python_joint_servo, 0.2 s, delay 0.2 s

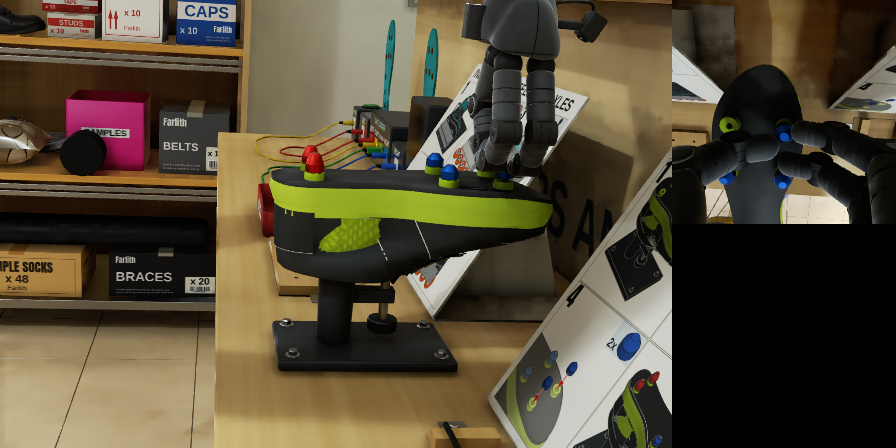R joints 146 25 -130 95 -74 50 -119, 744 -170 203, -1 4 -100, -1 -100 -4, 4, tips 0 -16 160, 15 15 161, -15 6 158. Torso joints 325. Base. Camera 473 -968 359, 14 96 -26, 99 -13 7
arm.servo_j([2.555, 0.429, -2.265, 1.664, -1.294, 0.868, -2.084])
arm.gripper.move(0.004)
arm.move_thumb(0.000, -0.016, 0.160)
arm.move_index(0.015, 0.015, 0.161)
arm.move_middle(-0.015, 0.006, 0.158)
torso.move(0.325)
base.move(0.000, 0.000, 0.000)

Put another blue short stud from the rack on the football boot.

arm.servo_j([2.542, 0.442, -2.234, 1.668, -1.312, 0.845, -1.757])
arm.gripper.move(0.000)
arm.move_thumb(0.000, -0.009, 0.156)
arm.move_index(0.015, 0.009, 0.158)
arm.move_middle(-0.015, 0.005, 0.158)
